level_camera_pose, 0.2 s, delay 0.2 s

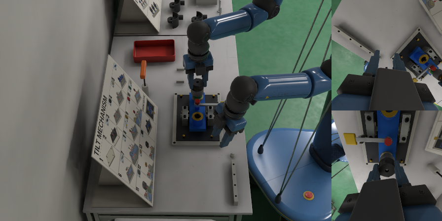R 67 1173 1202, 0 100 0, -98 0 -18, 38. L 126 1160 940, -24 97 1, -47 -13 87, 37. Base. Camera 1286, -3 74 68, 100 4 0
R517793551500600500402500482038 L532790485476597501453487587037 B500500500

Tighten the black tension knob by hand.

R517793551500600499421501562029
